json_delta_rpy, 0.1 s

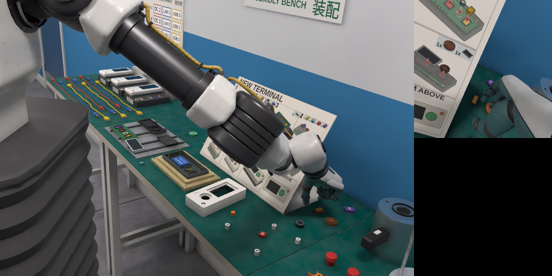R 307 -673 58, 18 11 -98, 51 -86 0, 19, tips 15 23 124, 15 70 125, 6 44 73, -10 40 66, -21 39 59. Base. Camera -625 -439 625, 91 6 -41, 9 -99 5

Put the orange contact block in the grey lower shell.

{"arm": {"position": {"x": 6.2, "y": -7.6, "z": -6.9}, "grip": 0.17}}
